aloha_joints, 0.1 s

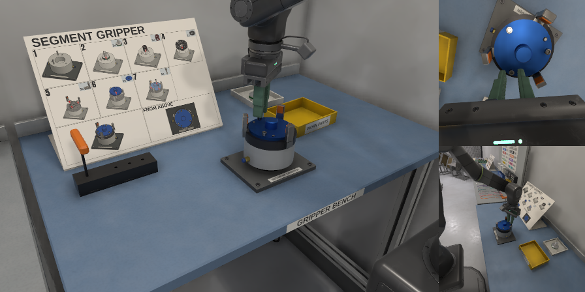R joints -21 29 89 0 61 170, 513 106 128, 0 0 -100, -52 85 0, 19. Torso joints 438. Base. Camera -38 579 459, 72 -48 -51, -55 -84 1
[-0.370, 0.511, 1.559, 0.002, 1.068, 2.960, 0.18, 0.438, 0.000, 0.000, 0.000]

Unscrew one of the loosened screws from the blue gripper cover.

[-0.373, 0.514, 1.556, 0.002, 1.068, 2.961, 0.18, 0.438, 0.000, 0.000, 0.000]
